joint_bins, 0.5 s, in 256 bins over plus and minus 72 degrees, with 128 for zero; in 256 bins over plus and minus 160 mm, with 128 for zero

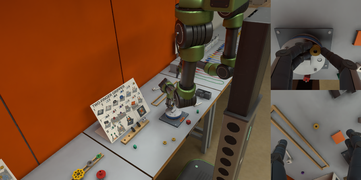R joints 17 -11 98 -11 -49 -163, 438 -346 936, -1 0 -100, -87 50 0, 126, tips 0 -75 145, 12 74 146, -12 74 146. L joints -39 3 73 39 -58 108, 373 -90 873, 0 1 -100, -8 -100 -1, 16, tips 0 17 145, 12 -16 146, -12 -15 146. Torso joints 844. Base. Camera -293 983 1883, 57 -60 -56, -76 -64 -10

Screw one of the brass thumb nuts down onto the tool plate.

128 128 128 128 128 128 255 128 128 128 128 128 128 128 128 128 126 150 99 110 72 43 3 128 128 128 128 128 128 128 128 128 128 128 128 128
